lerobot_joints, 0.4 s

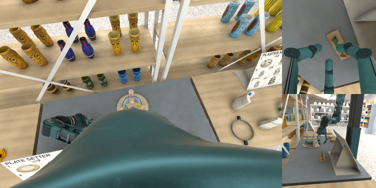R joints -60 18 76 -38 -110 -70, 325 295 136, 3 1 -100, -54 84 0, 36, tips 0 -26 152, 22 13 153, -23 13 153. Torso joints 838. Base. Camera 92 -11 932, 44 -8 -89, -17 -99 0
{"j1.pos": -60.2, "j2.pos": 18.3, "j3.pos": 76.4, "j4.pos": -38.3, "j5.pos": -109.9, "j6.pos": -70.4, "grip.pos": 24, "thumb_x.pos": 0.0, "thumb_y.pos": -25.9, "thumb_z.pos": 152.1, "index_x.pos": 22.4, "index_y.pos": 13.0, "index_z.pos": 152.5, "middle_x.pos": -23.0, "middle_y.pos": 13.3, "middle_z.pos": 152.7, "t1.pos": 838.2, "forward.pos": 0.0, "left.pos": 0.0, "turn_left.pos": 0.0}

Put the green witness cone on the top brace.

{"j1.pos": -63.1, "j2.pos": 24.3, "j3.pos": 58.1, "j4.pos": -34.8, "j5.pos": -103.0, "j6.pos": -60.7, "grip.pos": 24, "thumb_x.pos": 0.0, "thumb_y.pos": -26.0, "thumb_z.pos": 152.1, "index_x.pos": 22.7, "index_y.pos": 12.6, "index_z.pos": 152.5, "middle_x.pos": -22.9, "middle_y.pos": 13.2, "middle_z.pos": 152.8, "t1.pos": 838.2, "forward.pos": 0.0, "left.pos": 0.0, "turn_left.pos": 0.0}
